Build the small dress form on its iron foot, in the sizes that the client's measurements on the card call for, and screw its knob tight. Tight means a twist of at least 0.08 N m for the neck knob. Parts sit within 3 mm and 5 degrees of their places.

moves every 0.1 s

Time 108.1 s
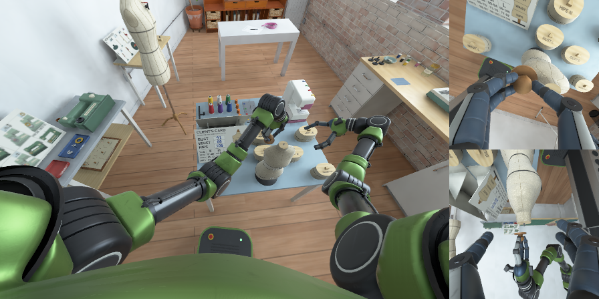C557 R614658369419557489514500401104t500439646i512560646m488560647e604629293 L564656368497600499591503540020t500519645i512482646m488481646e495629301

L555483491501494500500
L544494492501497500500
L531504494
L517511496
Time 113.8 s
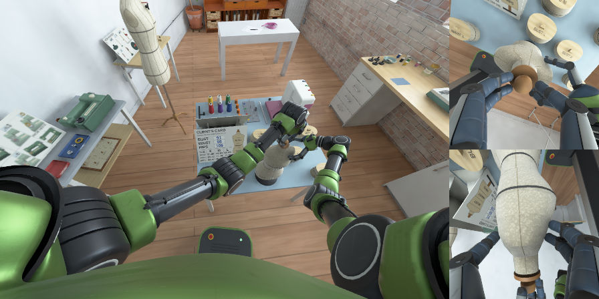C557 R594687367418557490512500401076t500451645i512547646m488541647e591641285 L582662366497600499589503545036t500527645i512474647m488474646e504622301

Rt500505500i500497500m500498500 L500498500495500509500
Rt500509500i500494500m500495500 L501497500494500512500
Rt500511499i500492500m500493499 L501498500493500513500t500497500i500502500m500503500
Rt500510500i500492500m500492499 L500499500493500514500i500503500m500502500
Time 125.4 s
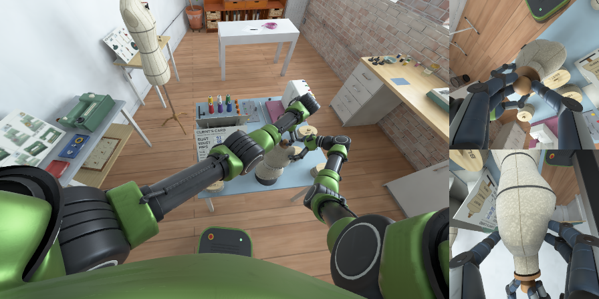C557 R594686367419557490512500401072t500454645i512545647m488540647e591641285 L581663366520595478435530570021t500519645i512482646m488480646e516597309

L501499500501577500500
L501499499501577500500
L501499499500577499500
L501499499500570499500
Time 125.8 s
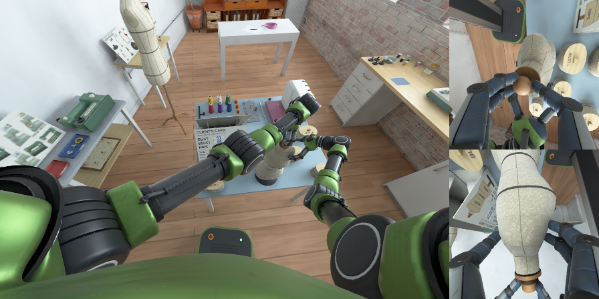C557 R594686366418557490512500401072t500454646i512545647m488540647e591641285 L581663366495595470513530594021t500519645i512482647m488480646e516597309

L501499498500559499500
L500499498501541499500t500495499i500504499m500504499
L499499498501523499500t500501500i500501500m500501500
L498499498500510499500t500502500i500498500m500499500
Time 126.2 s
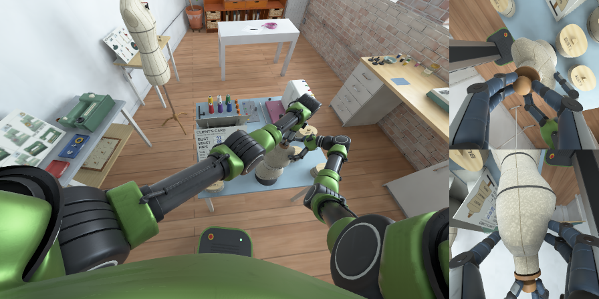C557 R594686367419557490512500401072t500454645i512545647m488540647e591641285 L582663366483596476553530579023t500520645i512481647m488479647e516597309

Lt500503500i500497500m500497500
Lt500503500i500496500m500496500
Lt500503500i500496500m500496500
Lt500503500m500498500
Lt500503500i500499500
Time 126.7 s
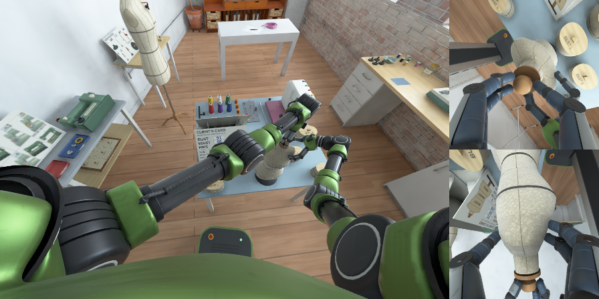C557 R594686367419557490512500401072t500454645i512545647m488540647e591641285 L582663366483595476555530578031t500524645i512476647m488475647e516597309

hold
Lt500502500
L497498498500493500500t500507501i500495500m500496500
L496497498500481500500t500509501
L495496498500464500500t500510501
L494496498501446500500t500505501
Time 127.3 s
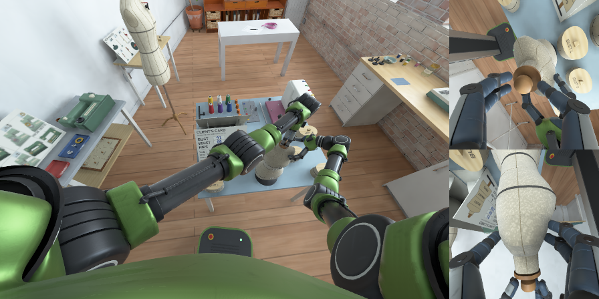C557 R594686367418557490512500401072t500454645i512545647m488540647e591641285 L582662366488595472539530587043t500532646i512472647m488472647e516597309

L494495499501433501500t500499500
L494497498501426501500
L494497498501423501500
L494498497501423501500t500498500
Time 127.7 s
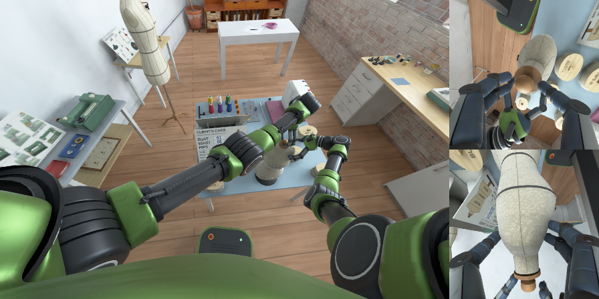C557 R594686367418557490512500401072t500454645i512545647m488540647e591641285 L581662366510595472465530589043t500531646i512472647m488471647e515598309

L495498497501423501500t500499500
L495499496501423501500
L496499495501423501500
L496499494501423501500
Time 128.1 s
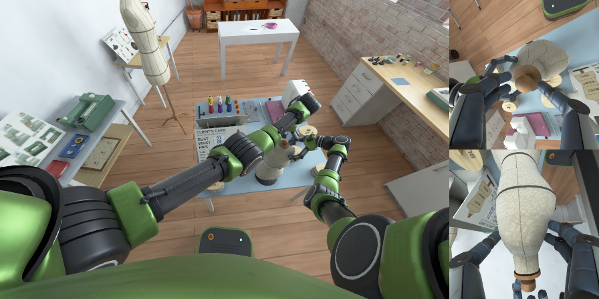C557 R594686367418557490512500401072t500454645i512545647m488540647e591641285 L581661366528596491409529528042t500530646i512472647m488471647e515599309

L496499495500423501500
L498499495500423501500
L498499496500423501500
L498498495500423501500
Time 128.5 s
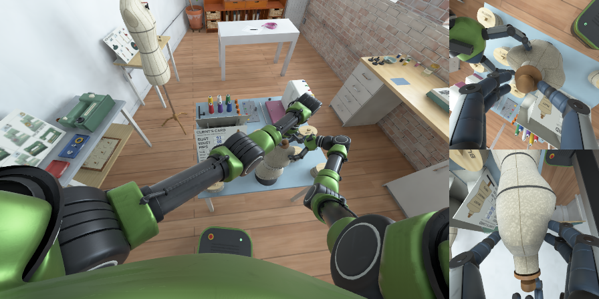C557 R594686367419557490512500401072t500454645i512545647m488540647e591641285 L581662365524596517420529447042t500530646i512472647m488471647e516598309

L498498495499423501500
L499498495499423500500
L500498497500423500500
L500499497500423500500
